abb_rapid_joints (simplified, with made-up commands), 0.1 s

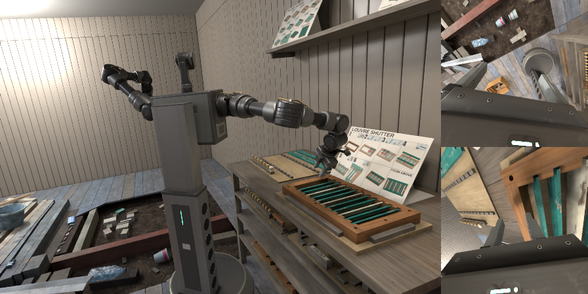R joints 95 134 -109 93 -67 28 -73, 87 -653 113, 44 33 -84, -70 -46 -55, 45. L joints 2 129 7 123 -73 37 130, 335 493 398, 0 0 -100, 0 -100 0, 110. Torso joints 814. Base. Camera -1145 -688 560, 89 39 -24, 38 -92 -11
T_ROB_R: MoveAbsJ [95.2,133.5,-109.5,92.9,-67.0,28.1,-72.9], v10, fine, tool0;
T_ROB_R: g_MoveTo 45.1;
T_ROB_L: MoveAbsJ [1.8,129.3,7.3,122.6,-73.1,37.1,130.3], v10, fine, tool0;
T_ROB_L: g_MoveTo 110.0;
Set_torso [814.4];
Set_base [0.0,0.0,0.0];

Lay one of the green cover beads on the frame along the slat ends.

T_ROB_R: MoveAbsJ [102.0,131.3,-109.8,100.2,-66.8,18.1,-55.2], v400, fine, tool0;
T_ROB_R: g_MoveTo 53.0;
T_ROB_L: MoveAbsJ [1.7,129.3,7.3,122.6,-73.0,37.0,130.3], v10, fine, tool0;
